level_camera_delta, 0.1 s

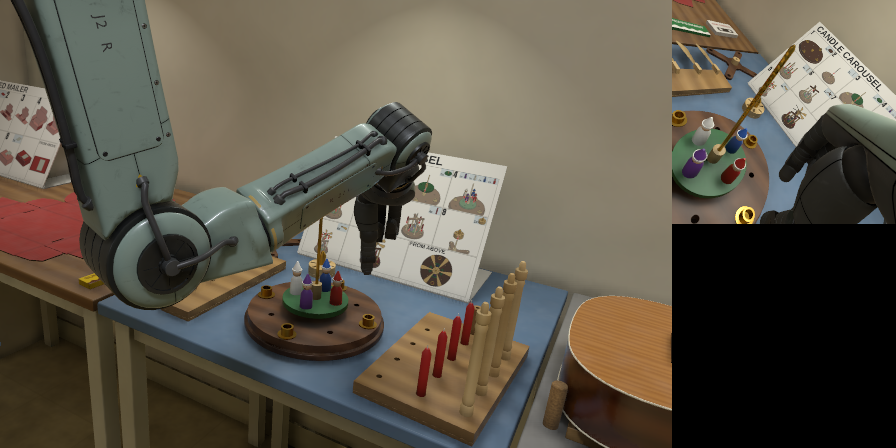R 77 354 855, 1 100 6, 6 -6 100, 21, tips 19 28 149, 20 84 150, 8 52 89, -14 49 80. Base. Camera 527, 2 34 94, 100 -7 0

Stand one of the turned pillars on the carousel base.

R537480453499500500501t500500500i500500500m500500500r500500499
